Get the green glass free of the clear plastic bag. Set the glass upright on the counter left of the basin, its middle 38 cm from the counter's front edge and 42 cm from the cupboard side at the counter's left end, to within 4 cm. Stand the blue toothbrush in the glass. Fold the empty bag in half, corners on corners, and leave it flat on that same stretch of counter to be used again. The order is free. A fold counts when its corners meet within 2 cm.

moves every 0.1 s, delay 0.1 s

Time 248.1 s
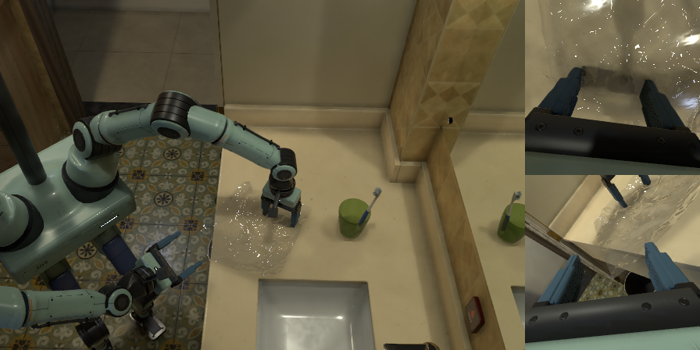C550 R451777419562525574558549435082e358718354 L511795456500600501411500545078e449695456

R485502496516507511500 L494503492500492500500
R486502496516507511497 L495503492500492500500
R487502496516507511500 L495504492500492500500
R487502496516507512497 L494504492500492500500
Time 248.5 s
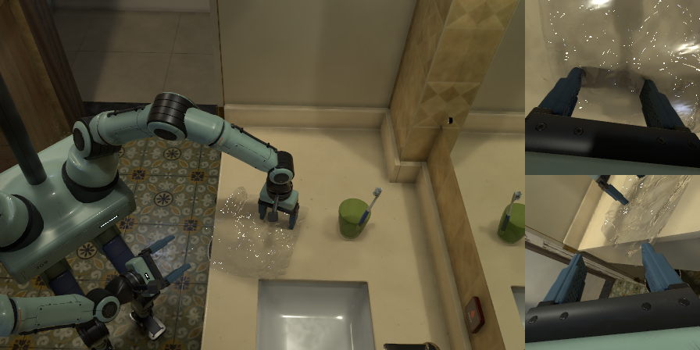C550 R445777417566519573542570443074e352720351 L510795453500600501406500535078e447694453

R486503496516507512500 L493503493500492500500
R486503495516507512500 L493503493500492500500
R486503495516507512500 L494503493500493500500
R487503496516507512495 L495503492500493500500
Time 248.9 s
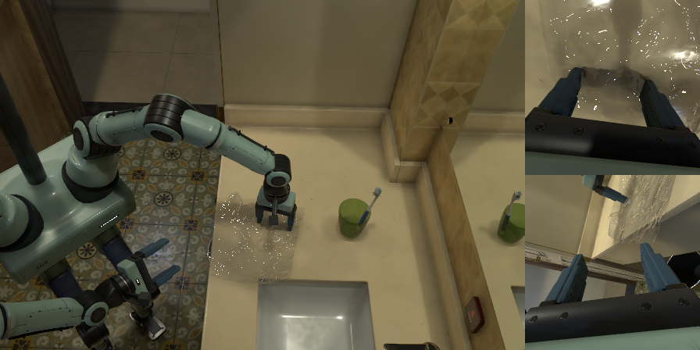C550 R440778416570515570526586456071e347722349 L507795451500600501403500526078e445693451

R487503496516507512500 L495503493500492500500
R486503495516507512497 L494503493500492500500
R485503495516507512500 L494503493500492500500
R485503495516507512500 L494503493500492500500
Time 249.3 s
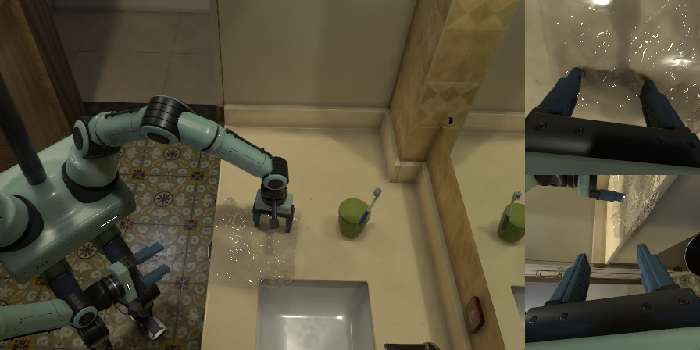C550 R436779415573512567511595470063e343723347 L506795449500600501402500518078e444693450

R486502496516507512500e482506496 L494503492500492500500
R488502496515507511500e484506497 L493504492500492500500
R492502497511505507500 L494504493500493500500
R496501499505502503503 L494504493500493500500
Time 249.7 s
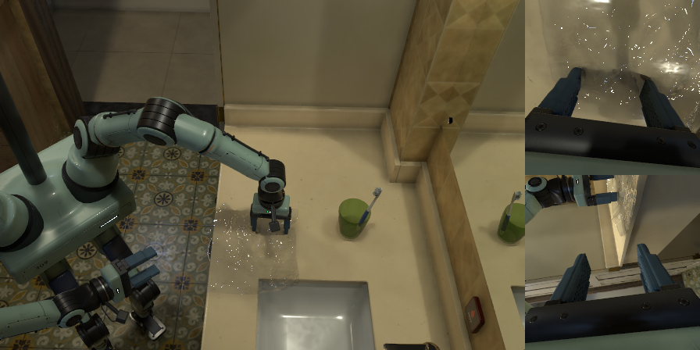C550 R431780413577511563495599489063e337725346 L504795447500600501400500509078e443693448

L495504493500492500500
L494503492500492500500
R501500500500500500494 L494503492500492500500
L494503492500493500500
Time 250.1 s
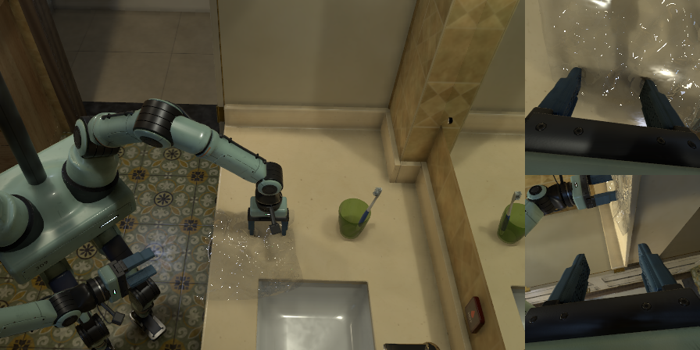C550 R430780413578510562492599494066e336725346 L502795444500600501400500498078e441693446

L495503493500492500500
R500500500 L495502493500492500500
L494502493500492500500
L494502493500492500500
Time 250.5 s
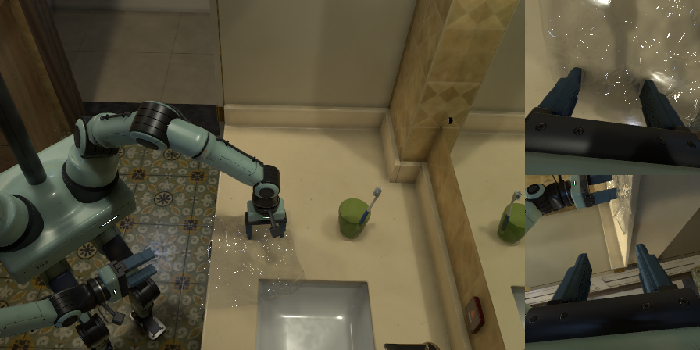C550 R430780413578510562492599494060e336725346 L501795442500600501401500489078e439692444

L494502492500492500500
L494503492500492500500
L494503492500493500500
L494503492500493500500
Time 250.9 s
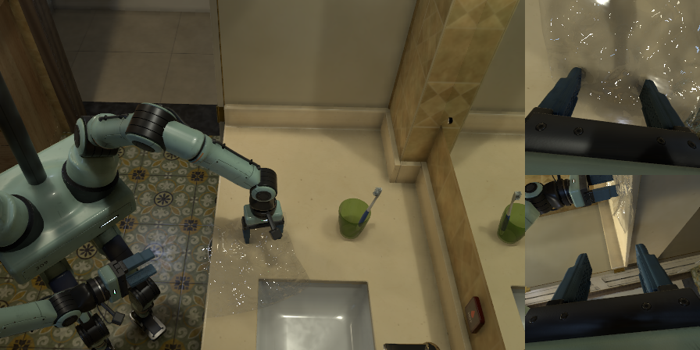C550 R430780413578510562492599494060e336725346 L499795439500600501402500479078e438692442

L494503492500493500500
L495503493500492500500
L494503493500492500500
L494503493500492500500
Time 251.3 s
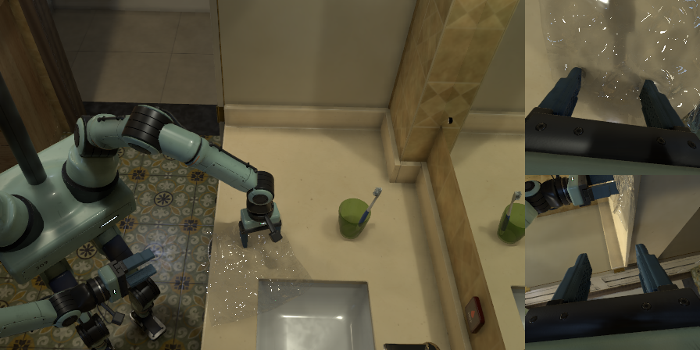C550 R430780413578510562492599494060e336725346 L497795437500600500404500471078e436692441

L493503493500492500500
L494503493500492500500
L494503492500492500500
L495503492500492500500
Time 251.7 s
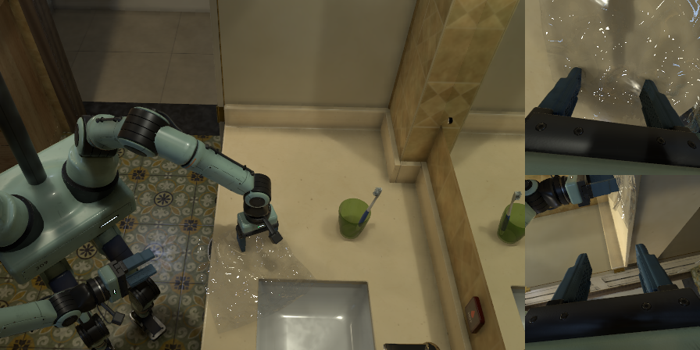C550 R430780413578510562492599494060e336725346 L495795435500600500408500462078e434692439

L494503492501492500500e493504489
L494504492500493500500e493504489
L493504492500493500500e493503490
L494504493500492500500e494502493
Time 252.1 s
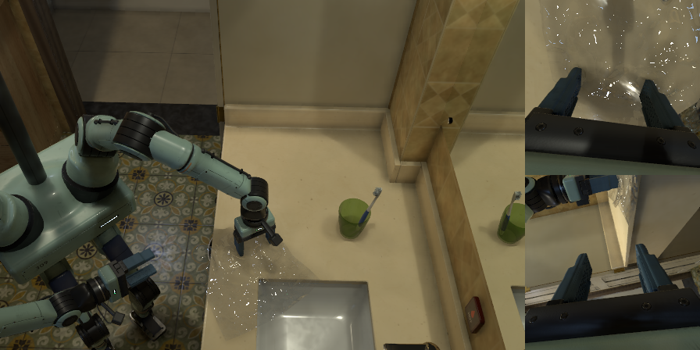C550 R430780413578510562492599494060e336725346 L493795432500600500411500453078e432693436

L493503492501492500500
L494503492500492500500
hold
L498503497
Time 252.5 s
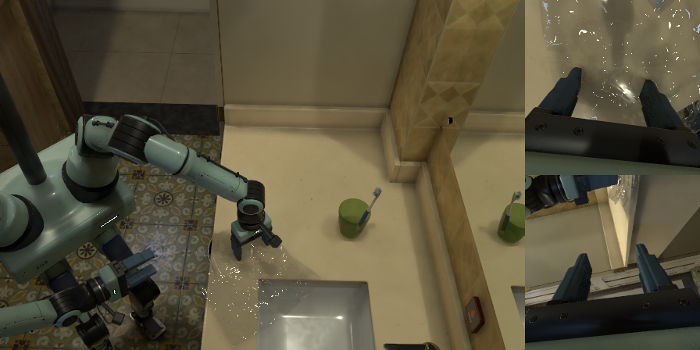C550 R429780413578510562492599494060e336725346 L491795430500600500416500445078e430693434

hold
hold
R508503502500507499500
R515507505501514498500
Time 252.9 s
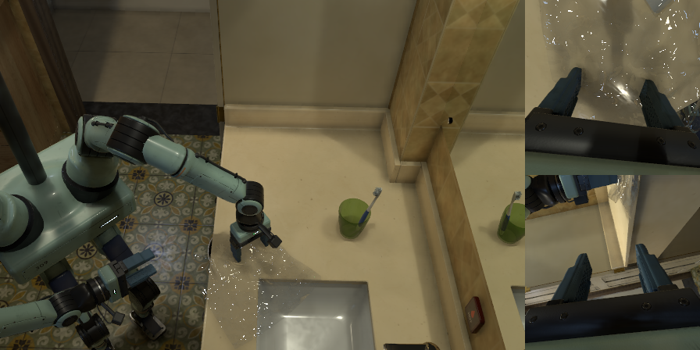C550 R430780412578510561492599494060e336725346 L491795429500600500417500444078e430693434

R519510508502519498500
R519512508501520498500
R520511508501521498500
R520512507500521498500
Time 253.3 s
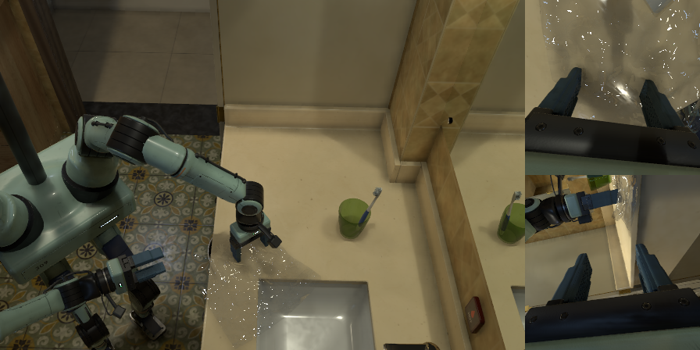C550 R437783416591506540494600498060e341739345 L491795429500600500417500444078e430693434

R520511507500520498500
R519511507500519499500
R520509507500516499500
R520507506500513499500
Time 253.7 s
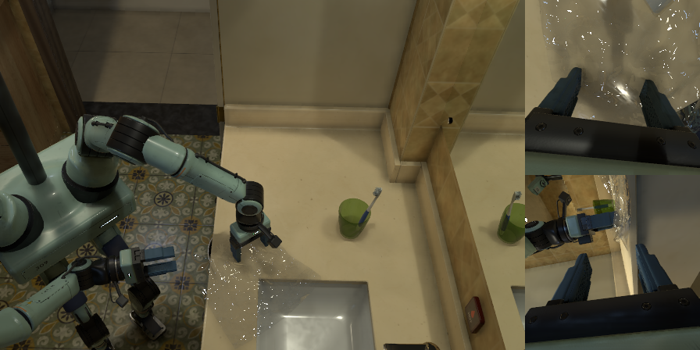C550 R443787418598504520496600499060e352747348 L491795429500600500417500444078e430693434

R520505504500510499500
R520503503501507499500
R520502502501506499500
R520502501500505499500
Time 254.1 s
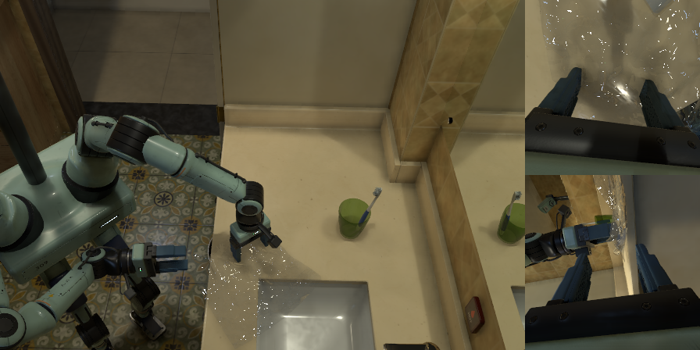C550 R451789420600503508497600500060e363756354 L491795429500600500417500444078e430693434

R520502501500505499500
R519501501500504499500
R513501501
R506500501500501500500
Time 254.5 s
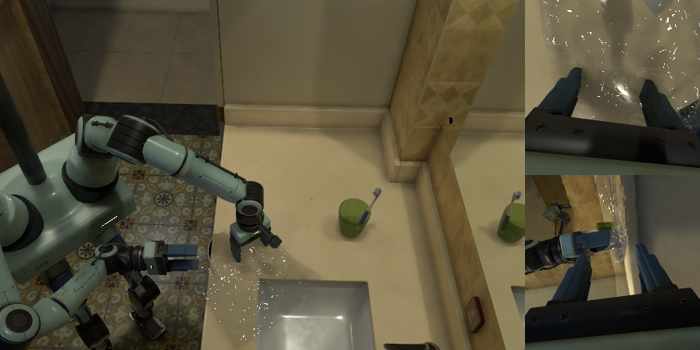C550 R457789420600502503498600500060e367758357 L491795429500600500417500444078e430693434

hold
R500500500500500500460
R500500500500500500460
R500500500500500500460
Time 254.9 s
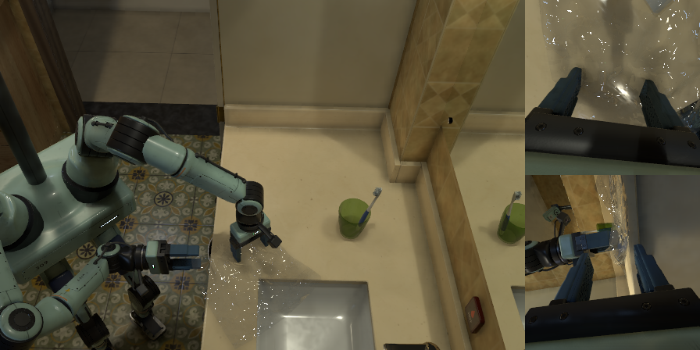C550 R458789420600502503498600500024e368758358 L491795429500600500417500444078e430693434

R500500500500500500476
hold
hold
hold
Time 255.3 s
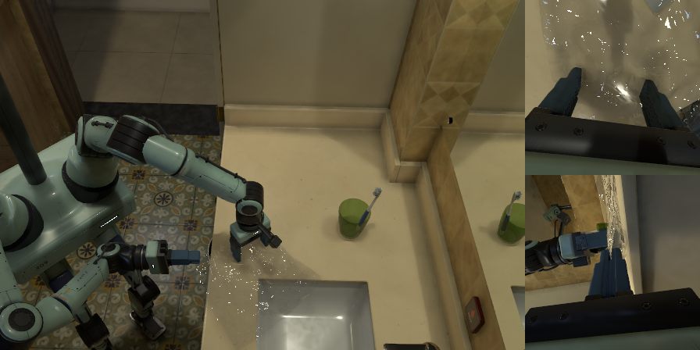C550 R458789420600501503499600500002e368758358 L491795429500600500417500444078e430693434

hold
R497502497500494500500
R493504495500489499500
R490505493500484499500
R488505494500483499500
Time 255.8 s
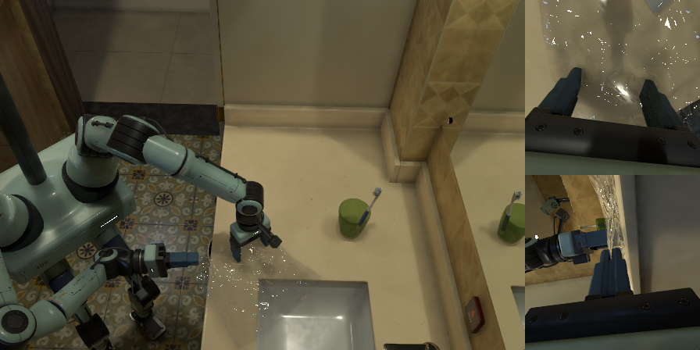C550 R456790419599501510499600500002e365757356 L491795429500600500417500444078e430693434

R488505494500482499500
R487505494500483499500
R487506493500483500500e472497489
R486505493500483500500e473498490
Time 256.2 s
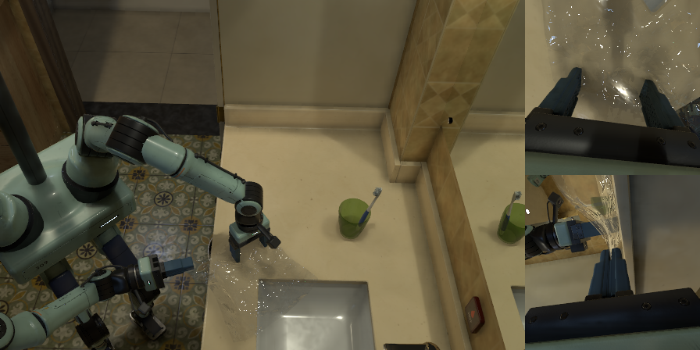C550 R452791417594499533501600500002e354753350 L490795429500600500417500445078e430693434

R486505492500482500500
R486504492500483500500
R488505494500488501500
hold
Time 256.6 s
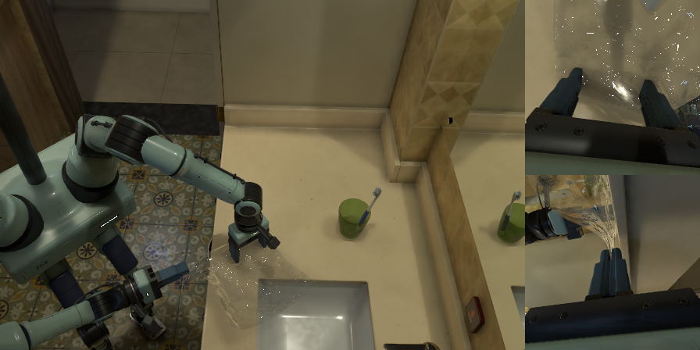C550 R449793415586500551501600500002e349751348 L490795428499600500417499445076e429692434

R494502498
hold
hold
hold
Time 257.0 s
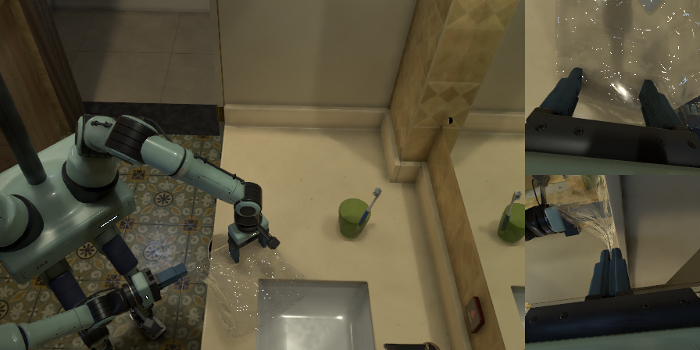C550 R448793414585500552500600500002e349750347 L490795428499600500417500445077e429693434

hold
hold
hold
hold
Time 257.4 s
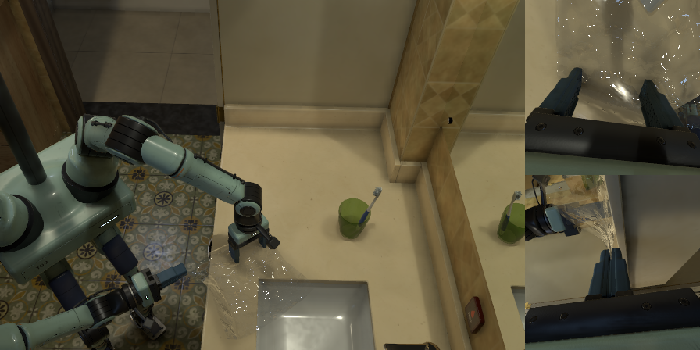C550 R448793414585500552500600500002e349750347 L490795428499600500417500445077e429693434

hold
hold
hold
R500499501500504500500
R503499502500508500500
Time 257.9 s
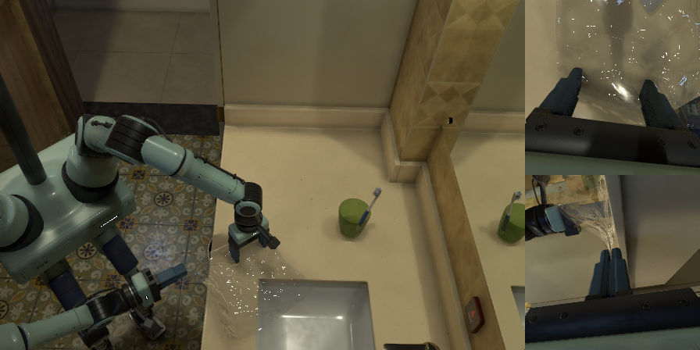C550 R448793414586500551500600500002e348751347 L490795428500600500417500445077e429693434

R505498504501510500500e497517502
R507499504501511500500e501519504
R507500505501512500500
R507501505500511500500
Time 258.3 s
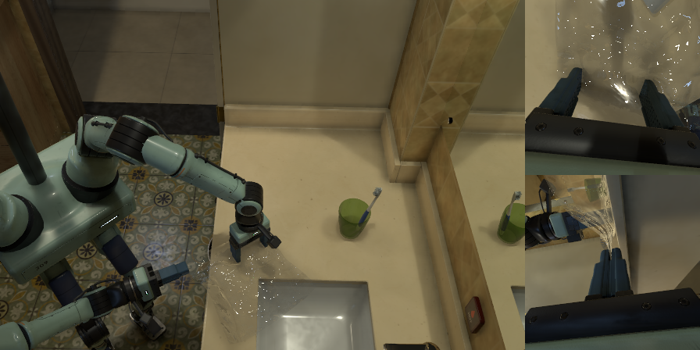C550 R450793416592500540500600501002e348756348 L491795429500600500417500444078e430693434

R505502504499508500500
hold
hold
hold
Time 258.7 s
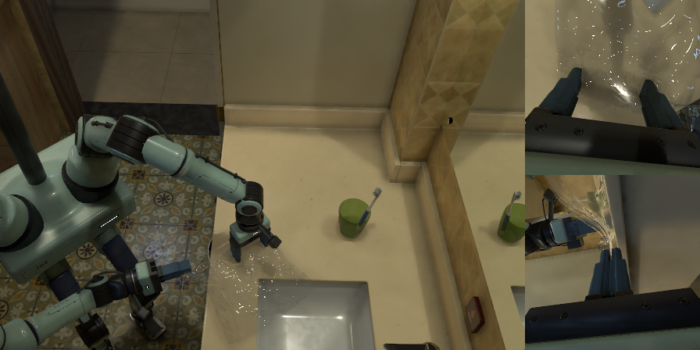C550 R451793417594500533500600500002e351758349 L491795429500600500417500444078e430693434

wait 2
L500489501
L501475502
L501464501500499500500
L500464501499498500500
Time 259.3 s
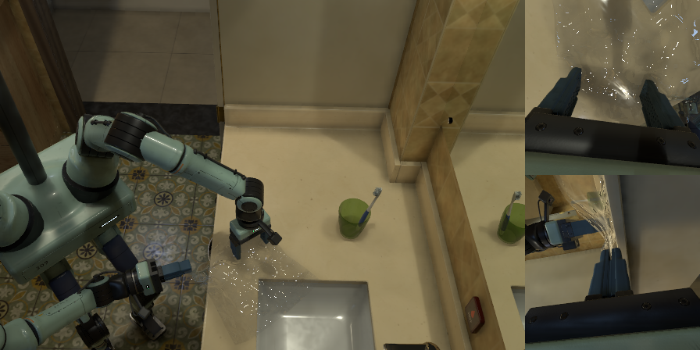C550 R452793417594500533500600500002e351758349 L491790429500600500417500444079e429691435

L499472504497494501500
L499481507494490502503
L498490511492486503500
L498495513490483503493
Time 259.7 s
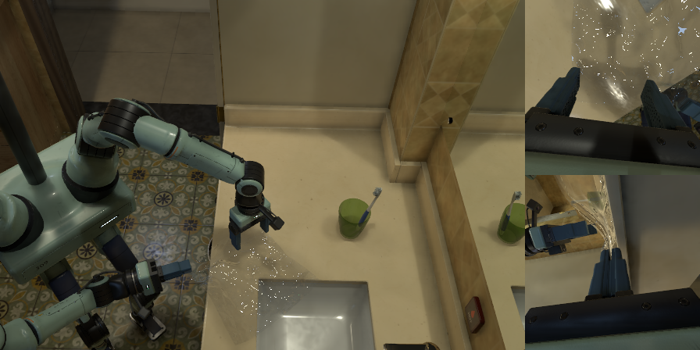C550 R452793417594500533500600500002e351758349 L491780431499600494423495436082e426684441

L498497514489481503500
L498498514489481502496
L498498513489481502500
L497498513489481503500
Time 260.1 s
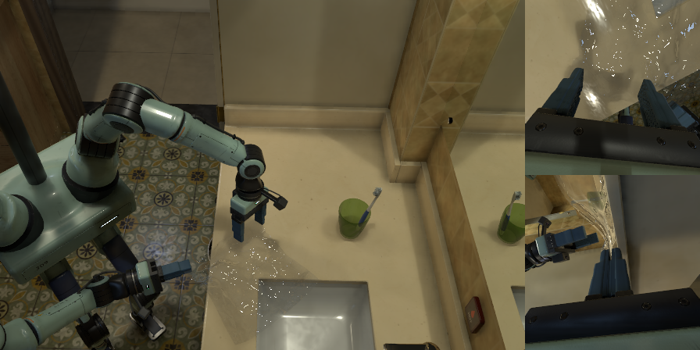C550 R451793417594500533500600500002e351758349 L490779436499598480440483422073e428680448

L498498514488481503500
L498498515488481503496
L499498515489481503500
L499497514489481503500
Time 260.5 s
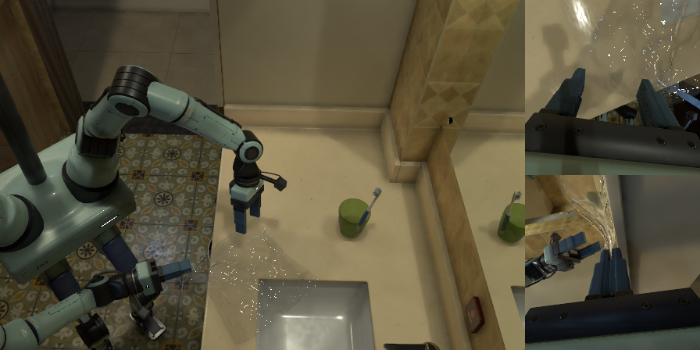C550 R451793417594500533500600500002e351758349 L489778441502594466461469413069e429676458

L499497514489481503500
L499497515489481502497
L499497515489481503507
L500496514489481503500
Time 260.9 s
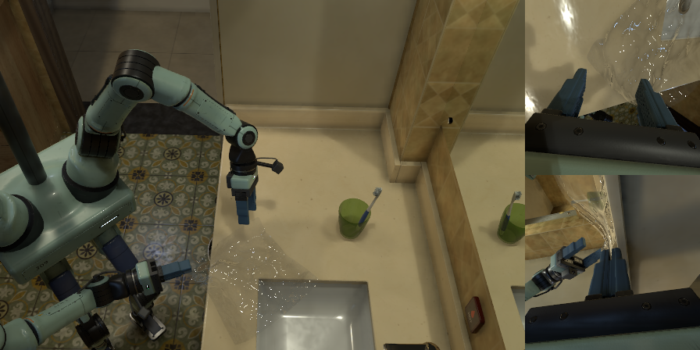C550 R451793417594500533500600500002e351758349 L489777446508589455483456412066e430673467

L501496514488481503500
L501496515489481502497
L501496516489481502500
L500496516489481503500
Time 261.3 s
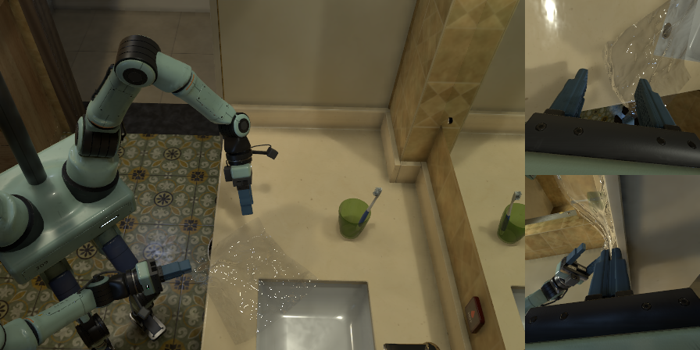C550 R451793417594500533500600500002e351758349 L489776451516583447503445416063e430672474

L500497516488481503500
L500497516488481503497
L499497516489481503500
L499497515490482502500
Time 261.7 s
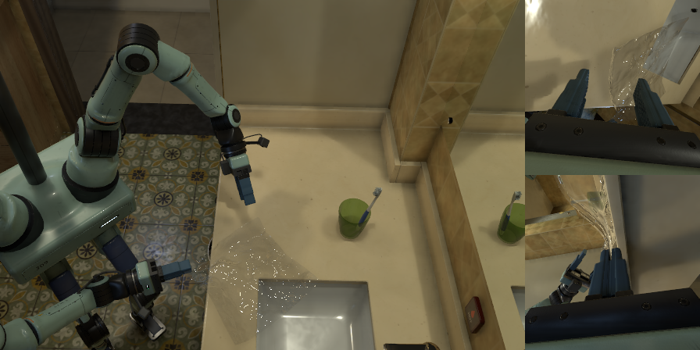C550 R451793417594500533500600500002e351758349 L489774457528575440526433430060e428670485

L499498510493488502500
hold
L500500501
L500500500500500500500
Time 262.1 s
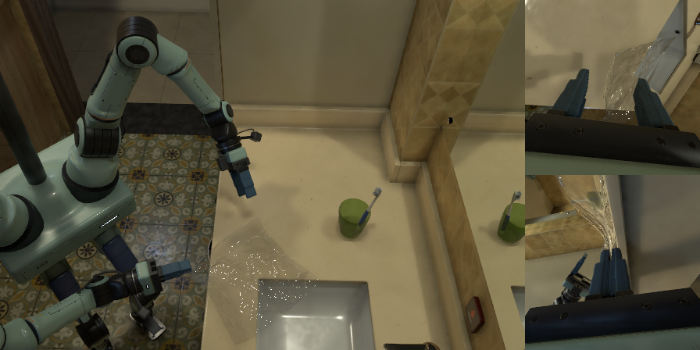C550 R451793417594500533500600500002e351758349 L489774460534571438534430437060e427670489

hold
L500501498499499499489
L502507488497497498500
L503514477495495497490
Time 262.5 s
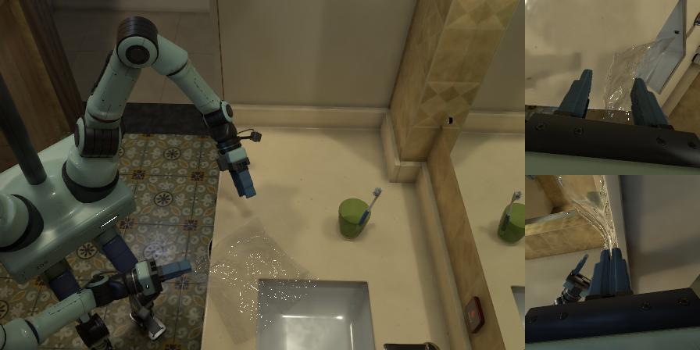C550 R451793417594500533500600500002e351758349 L489774460535571438534429438049e427670489

L505519472495494497500
L505519473495494497500
L506517479
L507514484
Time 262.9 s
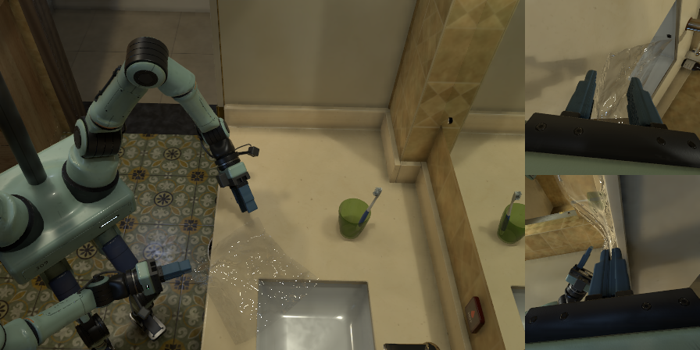C550 R451793417594500533500600500002e351758349 L491781450542565436536424446042e435676473

L508513487500499499500
L509512488
L509512488e509514479
L508511490
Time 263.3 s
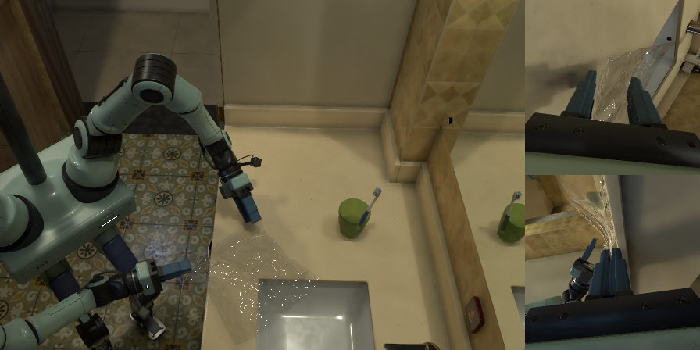C550 R451793417594500533500600500002e351758349 L493785446543565437535424446042e438679468

L505508493
L503504496
L501501499
L500500500500500500460
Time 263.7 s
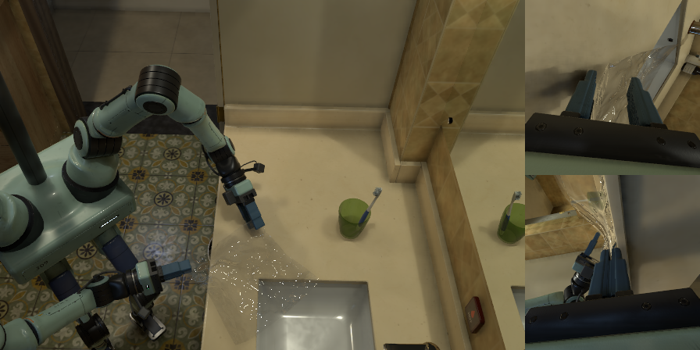C550 R451793417594500533500600500002e351758349 L495787443543565437535424446042e441683463

L500500500500500500460
L500500500500500500460
L500500500500500500487
hold
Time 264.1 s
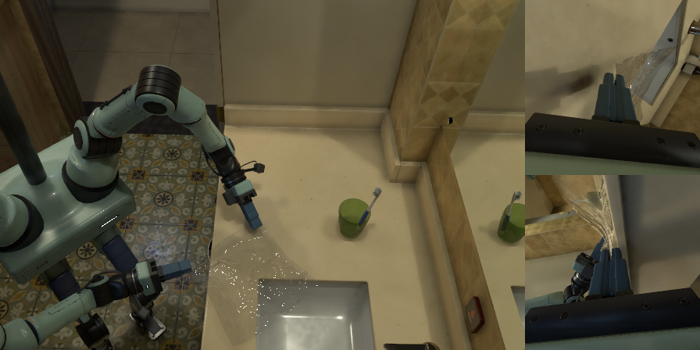C550 R451793417594500533500600500002e351758349 L495787443543565437535424446002e441683463

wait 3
R500496500 L500497500497500499500
R500492499500499500500 L500494499495500497500
R499488500 L500492499492500495500
R498487500 L500491499491500494500
R498486500500499500500 L500489499490500493500
